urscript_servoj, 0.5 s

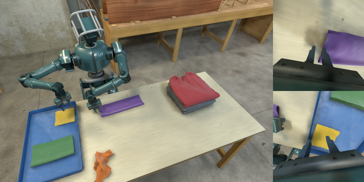R joints 78 68 -74 122 -91 97 23, 378 -283 966, 0 0 -100, 50 -86 0, 50. L joints 84 -3 -107 86 -94 80 -86, 373 -67 826, 0 13 -99, -6 99 13, 22. Torso joints 387. Base. Camera 1320 -39 1938, -68 23 -70, 32 95 0
servoj([1.3582, 1.1846, -1.2836, 2.1213, -1.5901, 1.6889, 0.3982]) # right
rq_move(140) # right
servoj([1.4669, -0.0568, -1.8742, 1.4931, -1.6493, 1.3954, -1.5081]) # left
rq_move(205) # left
set_torso([0.387])
set_base([0.000, 0.000, 0.0000])

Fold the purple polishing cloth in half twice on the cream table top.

servoj([1.5110, 0.0495, -1.8058, 1.6294, -1.6478, 1.3426, -1.4892]) # left
rq_move(177) # left
set_base([0.000, 0.000, -0.0001])
